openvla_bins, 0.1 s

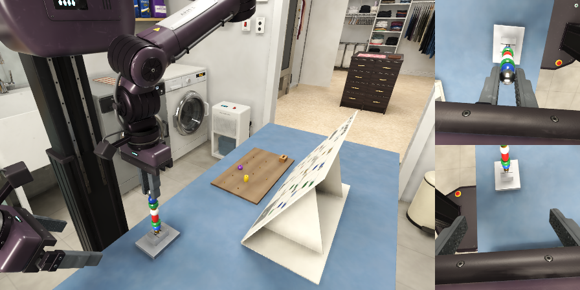R -252 169 426, 39 40 83, 81 27 -51, 110. L -151 103 549, -1 89 46, -81 -28 51, 19. Base. Camera 510, 0 -88 -47

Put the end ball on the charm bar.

128 128 128 128 128 128 255 128 129 128 128 128 128 37 128 128 128
